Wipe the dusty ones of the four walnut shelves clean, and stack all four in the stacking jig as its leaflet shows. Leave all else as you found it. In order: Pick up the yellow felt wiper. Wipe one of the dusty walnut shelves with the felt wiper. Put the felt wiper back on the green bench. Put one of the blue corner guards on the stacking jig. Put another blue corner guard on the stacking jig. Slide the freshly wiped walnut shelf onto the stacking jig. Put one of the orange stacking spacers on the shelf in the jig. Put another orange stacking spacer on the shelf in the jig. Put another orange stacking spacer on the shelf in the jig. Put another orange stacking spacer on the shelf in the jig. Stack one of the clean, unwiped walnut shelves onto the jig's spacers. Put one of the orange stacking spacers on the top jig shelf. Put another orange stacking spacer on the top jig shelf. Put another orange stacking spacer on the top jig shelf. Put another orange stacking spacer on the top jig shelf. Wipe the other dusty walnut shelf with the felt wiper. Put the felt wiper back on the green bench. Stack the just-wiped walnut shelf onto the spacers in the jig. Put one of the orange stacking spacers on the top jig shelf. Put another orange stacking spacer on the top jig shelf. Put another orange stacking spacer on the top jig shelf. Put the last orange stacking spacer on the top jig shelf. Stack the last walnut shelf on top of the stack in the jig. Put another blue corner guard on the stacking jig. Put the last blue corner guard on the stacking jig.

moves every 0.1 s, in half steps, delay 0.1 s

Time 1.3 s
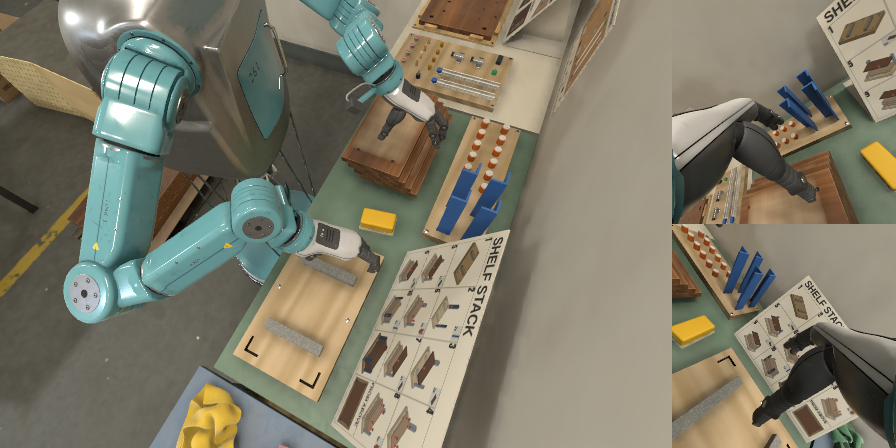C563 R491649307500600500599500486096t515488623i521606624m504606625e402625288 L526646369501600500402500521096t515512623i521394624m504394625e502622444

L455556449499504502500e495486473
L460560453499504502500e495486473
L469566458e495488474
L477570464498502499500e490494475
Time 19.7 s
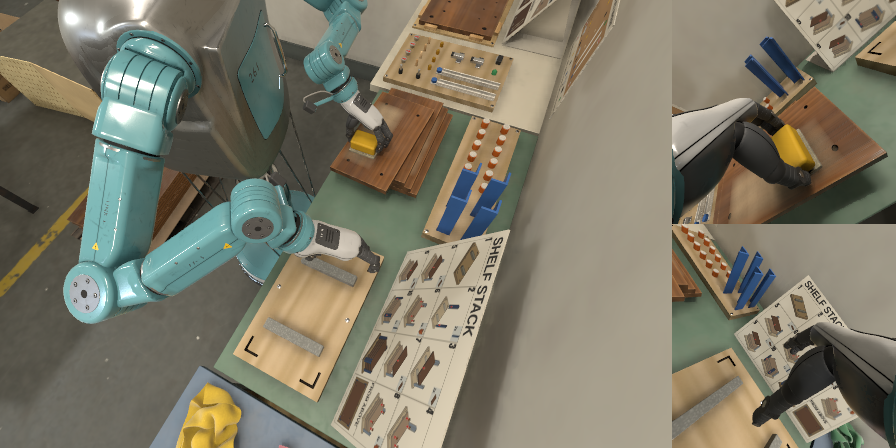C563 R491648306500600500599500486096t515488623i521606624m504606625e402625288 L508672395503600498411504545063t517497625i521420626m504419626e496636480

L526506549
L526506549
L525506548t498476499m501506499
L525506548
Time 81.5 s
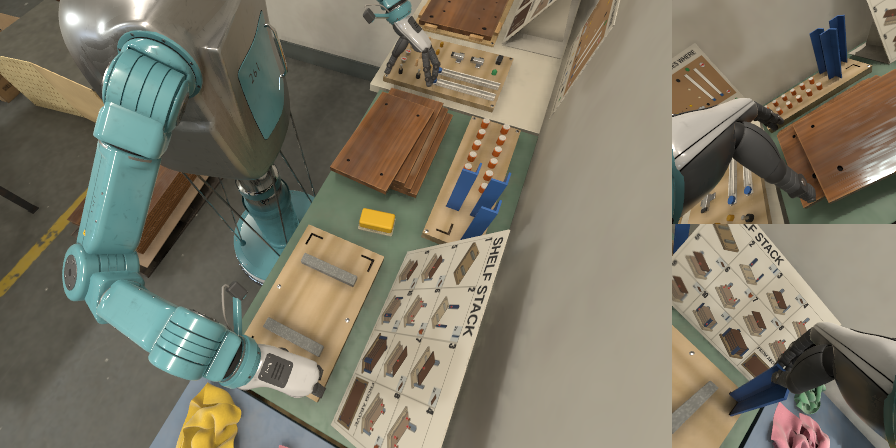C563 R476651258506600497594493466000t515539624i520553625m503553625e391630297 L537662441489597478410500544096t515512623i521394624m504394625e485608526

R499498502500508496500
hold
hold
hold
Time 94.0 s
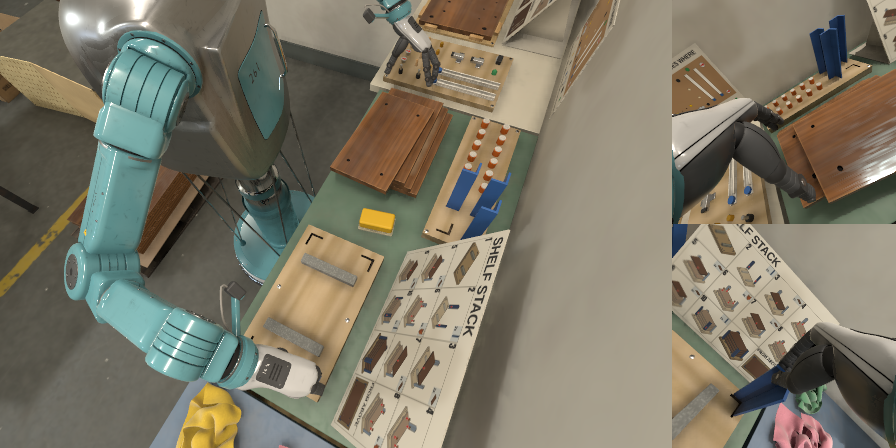C563 R476651258508600499593492464000t514538624i517553625m505552625e391631298 L537662441489597478410500544096t515512623i521394624m504394625e485608526

hold
hold
hold
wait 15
Rt504527488i502483492m500491495
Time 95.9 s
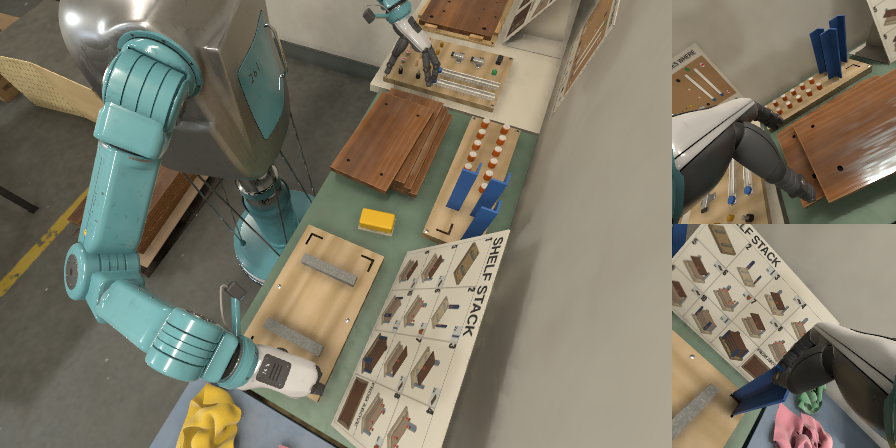C563 R476651258508600499593492464000t514538624i517552624m505552625e391631298 L537662441489597478410500544096t515512623i521394624m504394625e485608526

hold
Ri500485493
Ri497491496m500489495
Ri498489495
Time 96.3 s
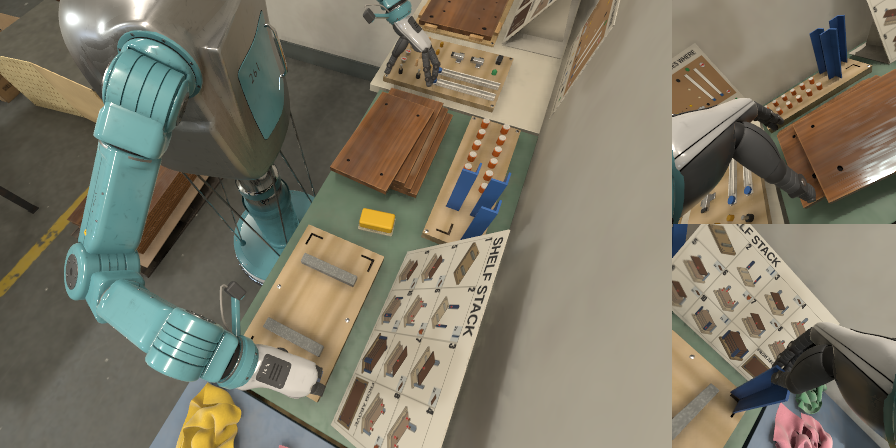C563 R476651258508600499593492464000t514539624i519553625m504552625e391631298 L537662441489597478410500544096t515512623i521394624m504394625e485608526

Rt504526488i500484493m501490495
hold
hold
Ri503480491
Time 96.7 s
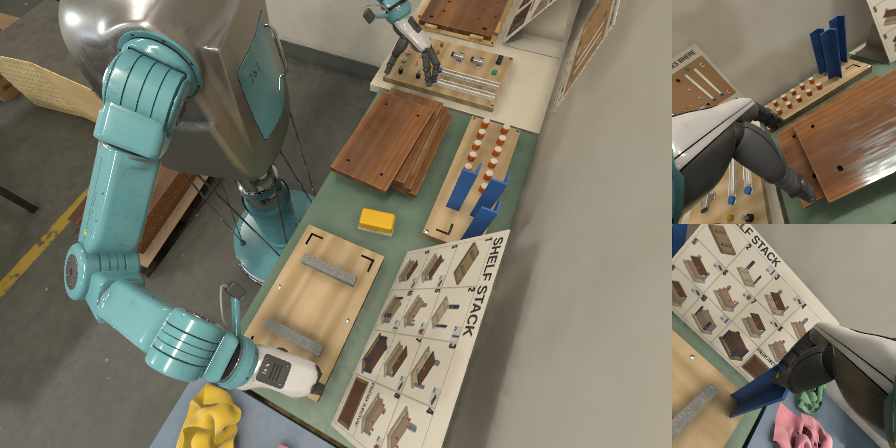C563 R476651258508600499593492464000t514539624i516553625m505552625e391631298 L537662441489597478410500544096t515512623i521394624m504394625e485608526

hold
Rt503526488i502482491m500490494
Ri500485493
hold
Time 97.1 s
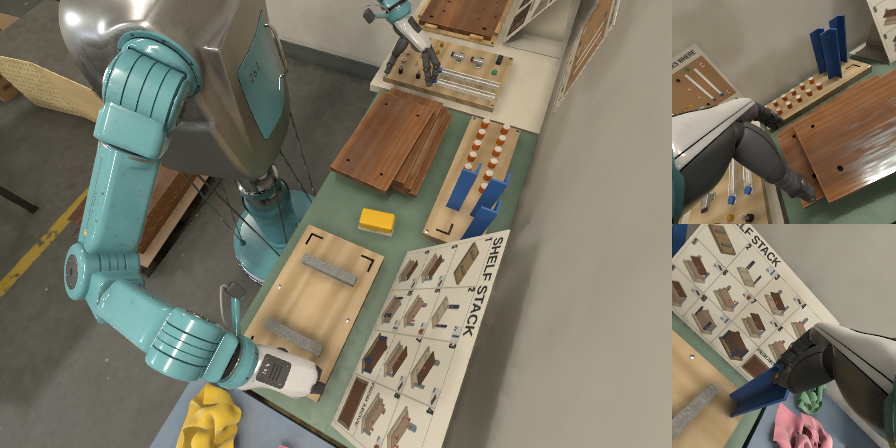C563 R476651258508600499593492464000t515539624i521553625m506552625e391631298 L537662441489597478410500544096t515512623i521394624m504394625e485608526

hold
Ri498488495m499487493
hold
hold
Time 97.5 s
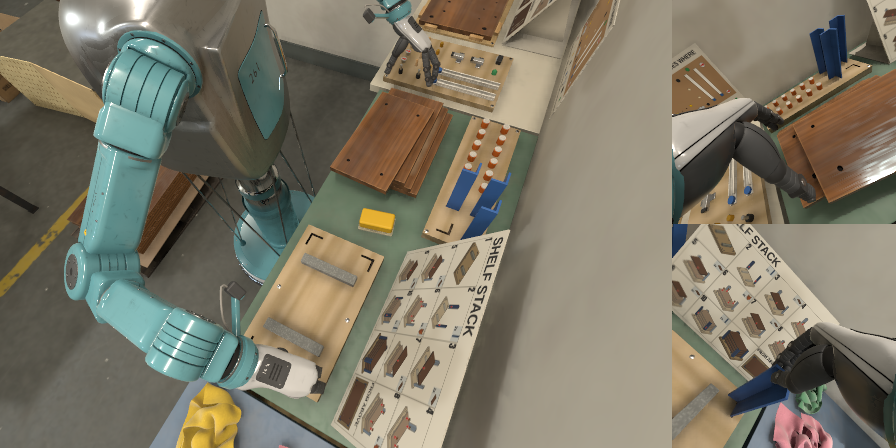C563 R476651258508600499593492464000t515539624i522553625m507553625e391631298 L537662441489597478410500544096t515512623i521394624m504394625e485608526

hold
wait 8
Rt504526488i498487494
hold
hold
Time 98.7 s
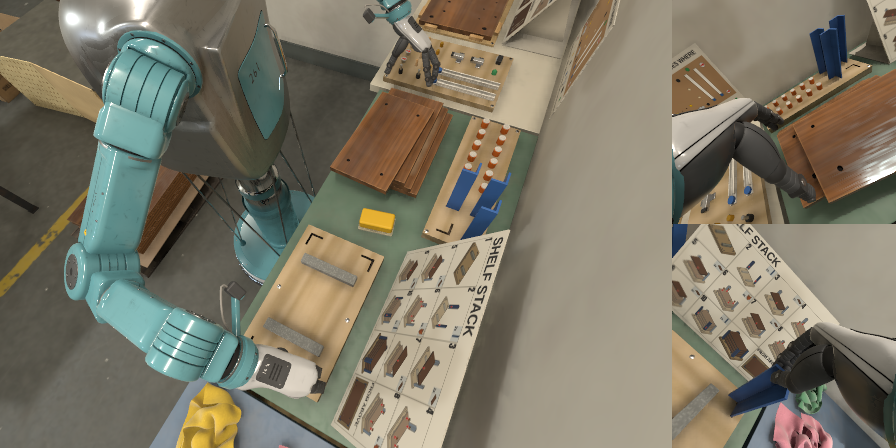C563 R476651258508600499593492464000t516539624i522553625m507553625e391631298 L537662441489597478410500544096t515512623i521394624m504394625e485608526

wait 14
Rt505526488
hold
hold
hold
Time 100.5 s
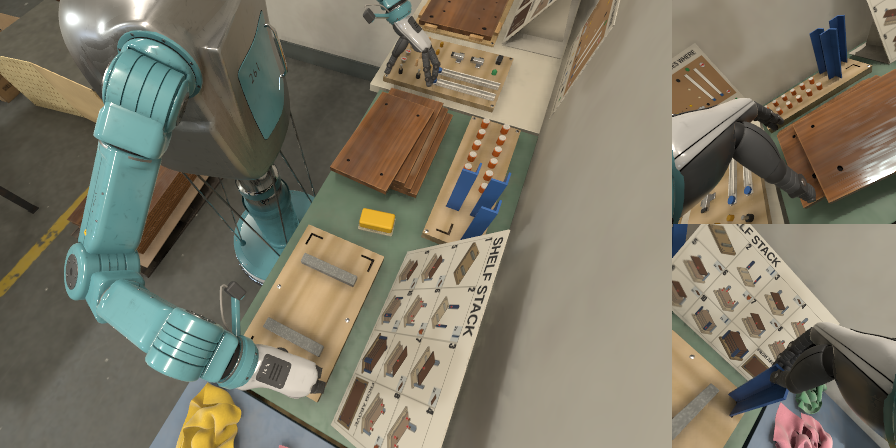C563 R476651258508600499593492464000t517539624i522553625m507552625e391631298 L537662441489597478410500544096t515512623i521394624m504394625e485608526

hold
hold
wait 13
Rt498501501i498502501m500499500
Rt497502501i498503501m500499500
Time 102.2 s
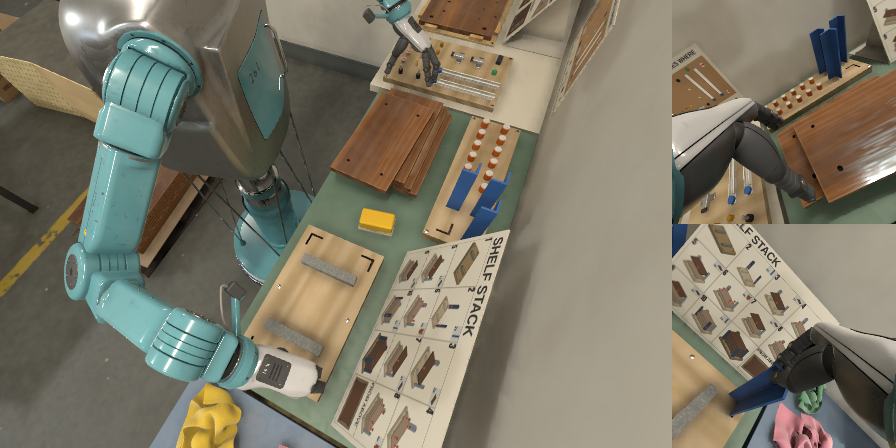C563 R476651258508600499593492464000t517538624i522553625m507552625e391631298 L537662441489597478410500544096t515512623i521394624m504394625e485608526

Rt497505500i498503501
Ri498502500
Rt498507498i499502500m499497498
Rt497506497i501501500m499495496
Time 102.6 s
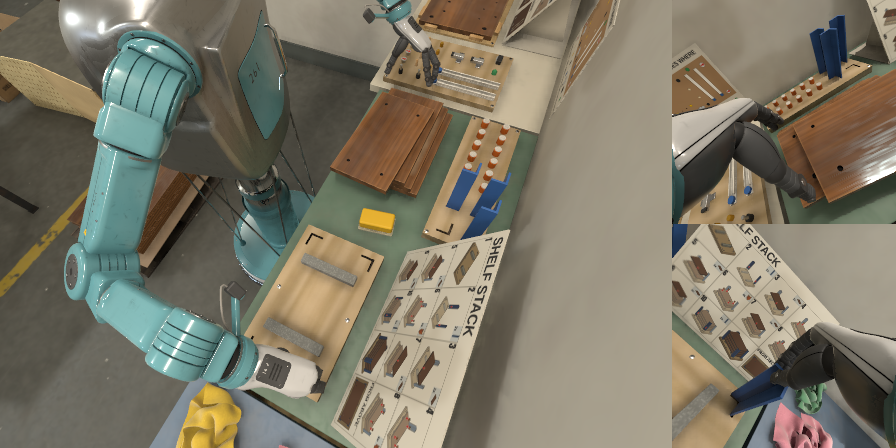C563 R476651258508600499593492464002t515539626i520557626m507554626e391631298 L537662441489597478410500544096t515512623i521394624m504394625e485608526

hold
hold
Rt497501499m501498500
Ri501498499m501497500
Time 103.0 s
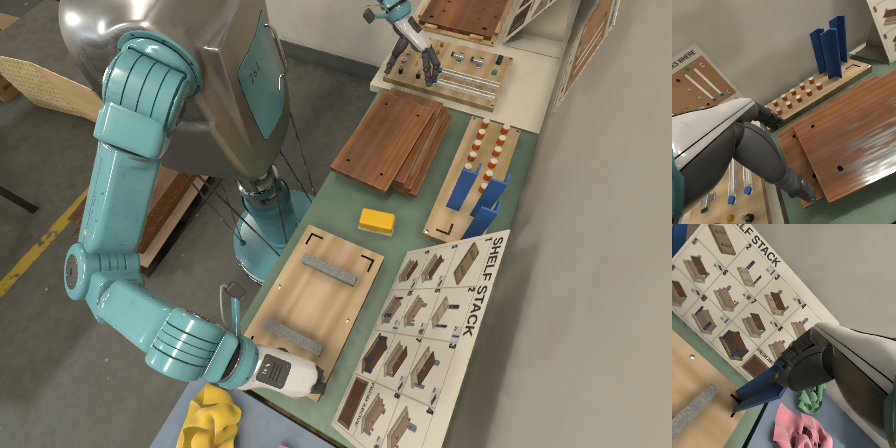C563 R476651258508600499593492464002t515539624i521558627m506553625e391631298 L537662441489597478410500544096t515512623i521394624m504394625e485608526

Rm501496500
Rt498503499i501498500m500494500
Rt498506498i501498500m499493498
Rt498508498m498493497
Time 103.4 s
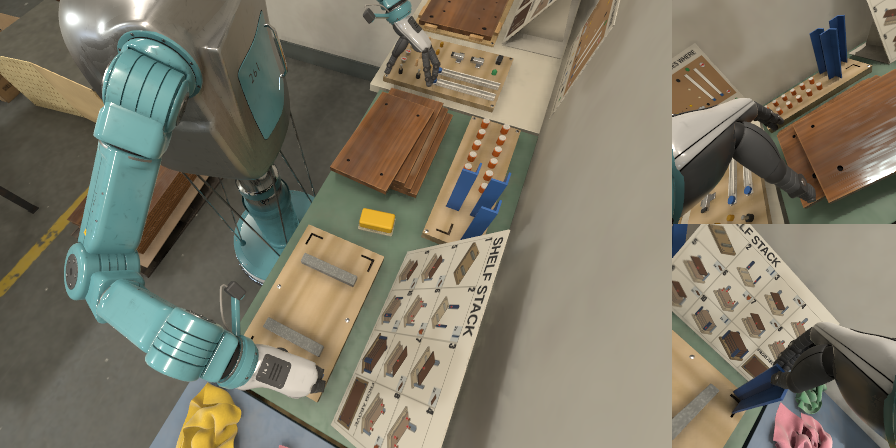C563 R476651258508600499593492464002t514537625i522556626m508552627e391631298 L537662441489597478410500544096t515512623i521394624m504394625e485608526

hold
hold
hold
hold
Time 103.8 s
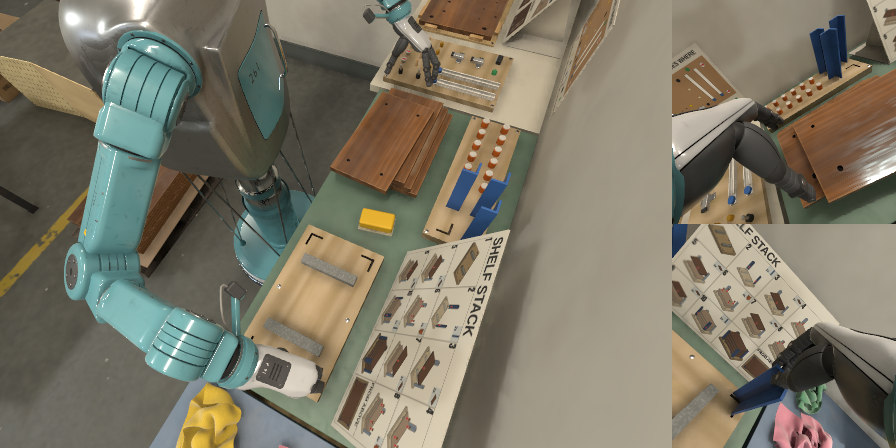C563 R476651258508600499593492464002t513537625i523556626m506552627e391631298 L537662441489597478410500544096t515512623i521394624m504394625e485608526

hold
hold
hold
hold
hold
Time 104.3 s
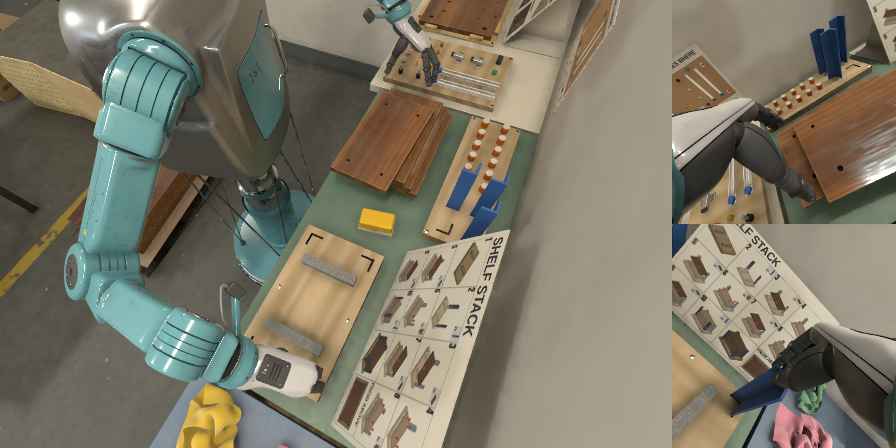C563 R476651258508600499593492464002t513537625i523556626m506552627e391631298 L537662441489597478410500544096t515512623i521394624m504394625e485608526

hold
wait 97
R500498500
R500496500500498500500
R500496500502494501500
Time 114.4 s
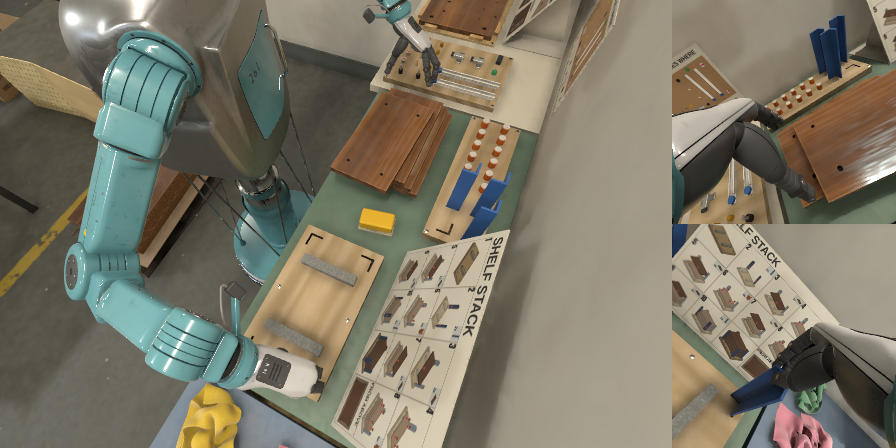C563 R476651258508600499593492465002t513537625i523556626m506552627e391631298 L537662441489597478410500544096t515512623i521394624m504394625e485608526

R500498500502492501500
R503500499501490503500
R503500499501490503500
R501500498502492501500
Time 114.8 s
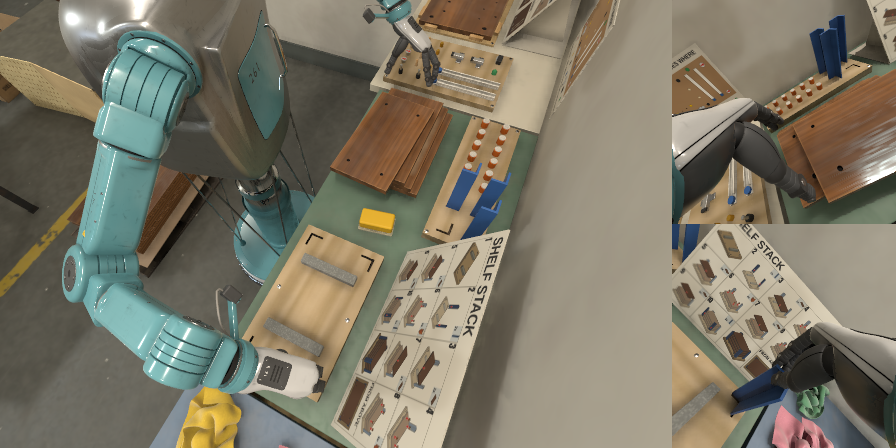C563 R476650258506600501596494471002t513537625i523556626m506552627e392629296 L537662441489597478410500544096t515512623i521394624m504394625e485608526

hold
hold
hold
hold
